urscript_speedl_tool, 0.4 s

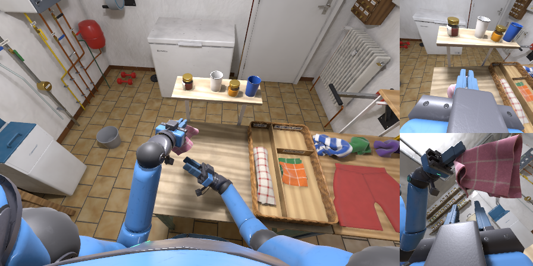R -54 674 326, -77 -58 27, -7 50 87, 38. L -67 523 423, 31 42 85, 94 0 -35, 6. Base. Head 6 54. Camera 918, 0 81 58, 100 0 0

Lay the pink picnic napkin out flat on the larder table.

speedl(in_tool([-0.027, -0.002, 0.047, 0.14, 0.11, 0.30]), a=5) # right
rq_move(152) # right
speedl(in_tool([0.000, 0.000, 0.000, 0.00, 0.00, 0.00]), a=5) # left
rq_move(240) # left
set_base([0.000, 0.000, 0.000])
set_head([0.00, 0.00])
